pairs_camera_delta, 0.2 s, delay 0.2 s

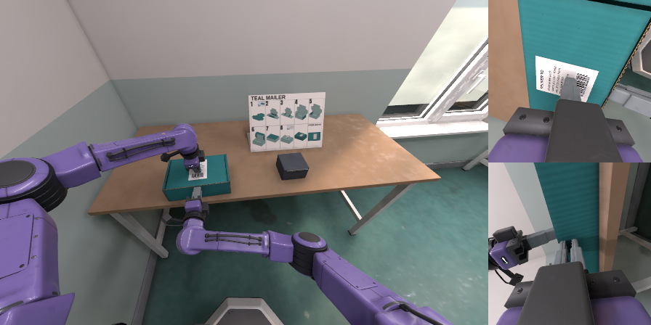R -188 118 658, -15 -54 83, 3 84 55, 10. L -201 32 702, -3 55 84, 15 83 -54, 0. Base. Head 1 45. Camera 614, 0 -71 -70

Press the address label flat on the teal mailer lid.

R: position x=+0 y=-1 z=+2 rotation rx=-0.3 ry=+0.2 rz=-0.1 | L: position x=+4 y=+27 z=-18 rotation rx=-1.2 ry=+0.1 rz=-0.1 | base forward=+0 left=+0 turn_left=+0.0 | head pan=+0.0 tilt=-0.1
